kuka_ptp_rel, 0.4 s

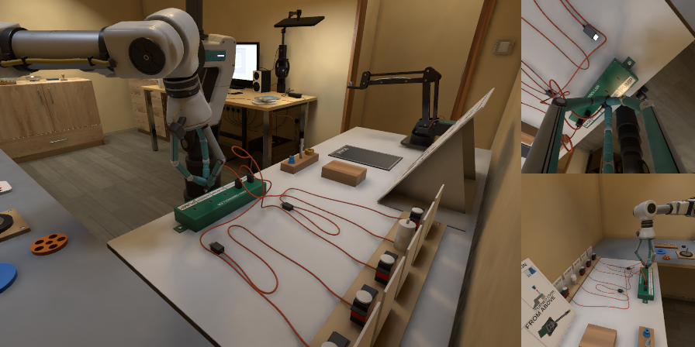R joints 111 84 -102 120 -74 87 28, 370 -285 91, -9 24 -97, -99 -15 6, 6, tips 0 -13 198, 2 1 197, -11 7 198. Torso joints 256. Camera 822 -641 358, -58 71 -40, 77 64 1

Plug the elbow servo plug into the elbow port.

PTP_REL {A1 -2.90, A2 3.86, A3 -0.92, A4 1.12, A5 4.18, A6 -8.84, A7 -16.85}
GRIP(3.2)
SET_index({index_x 1.1, index_y 0.9, index_z 1.0})
SET_middle({middle_x 0.2, middle_y -1.1, middle_z 0.8})
